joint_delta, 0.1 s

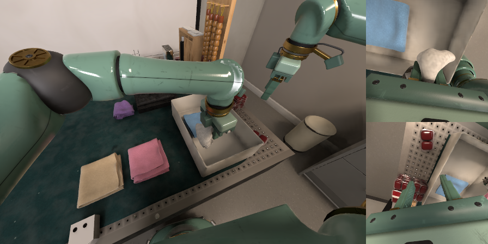R joints 137 71 -113 108 -117 116 -46, 458 -387 1034, 5 0 -100, -68 73 -4, 56. L joints 111 -14 -97 82 126 -91 42, 389 -175 943, 2 -11 -99, -99 -17 0, 17. Torso joints 259. Base. Camera 175 -18 1289, 63 -15 -76, -22 -97 0

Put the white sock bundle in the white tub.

L471496481503463523499495 B500500500
